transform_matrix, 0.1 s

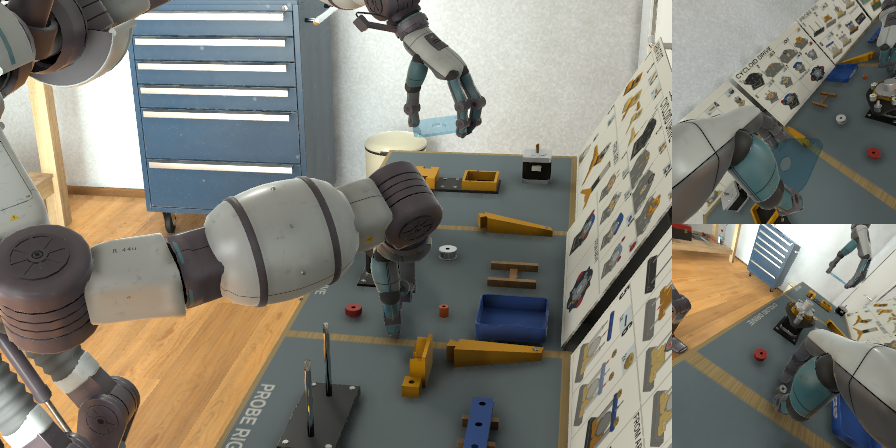R 728 -188 20, -1 0 -100, -8 100 0, 11, tips 21 36 153, 23 80 154, 9 54 93. L 733 296 176, 0 0 -100, -91 43 0, 88, tips 22 -4 153, 34 -112 154, 9 -111 154. Base. Camera 950 -1467 691, -21 90 -37, 98 22 -4
right matrix: -0.997 -0.075 -0.007 0.728 -0.075 0.997 -0.001 -0.188 0.007 -0.001 -1.000 0.020; gripper: 0.011; thumb: 0.021 0.036 0.153; index: 0.023 0.080 0.154; middle: 0.009 0.054 0.093
left matrix: -0.425 -0.905 0.001 0.733 -0.905 0.425 -0.002 0.296 0.002 -0.001 -1.000 0.176; gripper: 0.088; thumb: 0.022 -0.004 0.153; index: 0.034 -0.112 0.154; middle: 0.009 -0.111 0.154
base: 0.000 0.000 0.000

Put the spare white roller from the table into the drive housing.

right matrix: -0.997 -0.075 -0.006 0.728 -0.075 0.997 -0.002 -0.188 0.007 -0.002 -1.000 0.018; index: 0.023 0.081 0.154
left matrix: -0.425 -0.905 0.001 0.733 -0.905 0.425 -0.002 0.296 0.001 -0.001 -1.000 0.176; gripper: 0.073; thumb: 0.023 -0.030 0.152; index: 0.033 -0.099 0.155; middle: 0.009 -0.099 0.153
